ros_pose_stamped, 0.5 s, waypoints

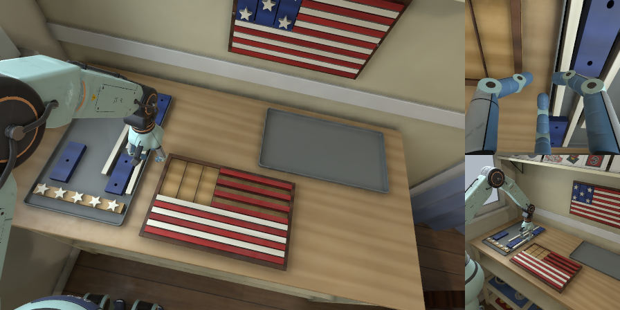R 515 -86 903, -3 1 -100, 48 87 0, 32, tips 0 -24 146, 20 12 146, -20 12 146. Base. Camera 160 -308 1647, 47 -3 -88, 14 -99 10
pose: {position: {x: 0.5146, y: -0.0857, z: 0.9026}, orientation: {x: -0.250, y: -0.968, z: -0.003, w: 0.019}}
gripper: {position: 0.0316}
thumb: {thumb_x: 0.0000, thumb_y: -0.0241, thumb_z: 0.1465}
index: {index_x: 0.0204, index_y: 0.0120, index_z: 0.1462}
middle: {middle_x: -0.0202, middle_y: 0.0123, middle_z: 0.1461}
base: {forward: 0.0000, left: 0.0000, turn_left: 0.000}

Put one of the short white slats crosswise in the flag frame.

pose: {position: {x: 0.5542, y: 0.0242, z: 0.8925}, orientation: {x: -0.064, y: -0.998, z: 0.001, w: 0.003}}
gripper: {position: 0.0324}
thumb: {thumb_x: 0.0000, thumb_y: -0.0244, thumb_z: 0.1464}
index: {index_x: 0.0201, index_y: 0.0125, index_z: 0.1465}
middle: {middle_x: -0.0204, middle_y: 0.0123, middle_z: 0.1461}
base: {forward: 0.0001, left: 0.0001, turn_left: 0.000}
